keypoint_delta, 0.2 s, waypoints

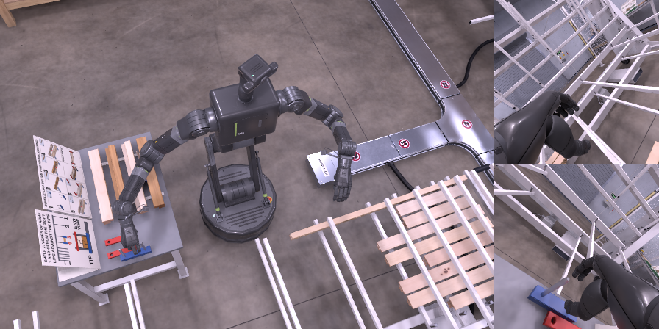R -439 1979 576, -2 99 -15, 32 -13 -94, 46, tips 15 16 124, 24 77 125, 7 77 125, -10 40 66, -22 39 60. L 505 1766 776, -3 94 -34, 12 34 93, 60, tips 15 -9 124, 21 -84 125, 4 -84 125, -12 -85 122, -27 -87 109. Base. Camera 2116, 4 89 46, 100 -5 0

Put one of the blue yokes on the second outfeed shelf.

R499556500500501504503499496t500500500i500500500m500500500r500501500l500500500 L499500500500498496501501505t499501500i500500500m500500500r500500500 B500500500
